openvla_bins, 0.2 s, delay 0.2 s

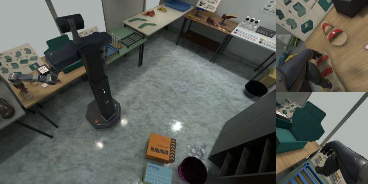R -595 -586 1667, -52 39 76, -81 -51 -30, 50, tips 15 14 124, 21 80 125, 4 79 125, -13 80 121, -27 82 109. L -1218 -24 1369, -1 79 62, 74 42 -53, 96, tips 15 10 123, 21 -103 125, 4 -104 125, -12 -105 122, -28 -103 103. Base. Camera 1976, 5 -59 -80

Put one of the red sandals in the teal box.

128 128 128 128 128 128 133 128 128 128 128 128 128 128 128 128 128 128 128 128 128 128 128 128 128 128 128 128 236 128 121 129 128 131 128 128 131 128 128 131 128 128 129 129 128 128 128
